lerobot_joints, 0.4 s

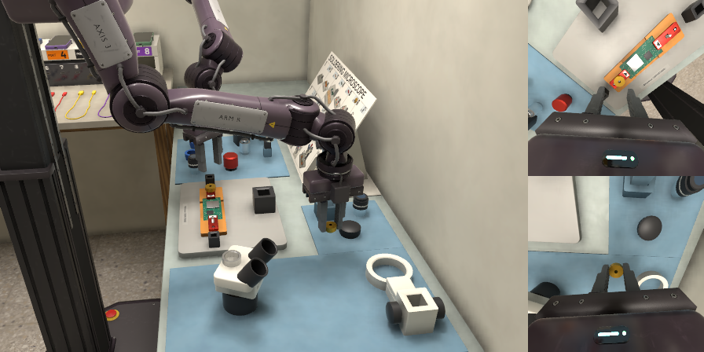R joints 12 -6 -5 67 24 -78 64, 502 -172 81, 0 0 -100, 99 14 0, 24. L joints 47 32 -100 104 -62 -44 -75, 264 81 107, 1 -1 -100, -75 -66 -1, 41. Torso joints 888. Base. Camera 269 -968 655, 10 86 -49, 99 -12 -1
{"right_j1.pos": 12.4, "right_j2.pos": -6.4, "right_j3.pos": -5.3, "right_j4.pos": 66.5, "right_j5.pos": 24.5, "right_j6.pos": -78.1, "right_j7.pos": 64.4, "right_grip.pos": 22, "left_j1.pos": 46.6, "left_j2.pos": 31.9, "left_j3.pos": -100.0, "left_j4.pos": 103.8, "left_j5.pos": -61.9, "left_j6.pos": -43.8, "left_j7.pos": -74.9, "left_grip.pos": 37, "t1.pos": 888.1, "forward.pos": 0.0, "left.pos": 0.0, "turn_left.pos": 0.0}

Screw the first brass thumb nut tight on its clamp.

{"right_j1.pos": 5.8, "right_j2.pos": -3.8, "right_j3.pos": -8.3, "right_j4.pos": 75.7, "right_j5.pos": 18.6, "right_j6.pos": -81.3, "right_j7.pos": 55.4, "right_grip.pos": 11, "left_j1.pos": 45.8, "left_j2.pos": 36.4, "left_j3.pos": -96.2, "left_j4.pos": 106.0, "left_j5.pos": -63.7, "left_j6.pos": -43.2, "left_j7.pos": -64.4, "left_grip.pos": 37, "t1.pos": 888.1, "forward.pos": -0.1, "left.pos": 0.1, "turn_left.pos": 0.0}
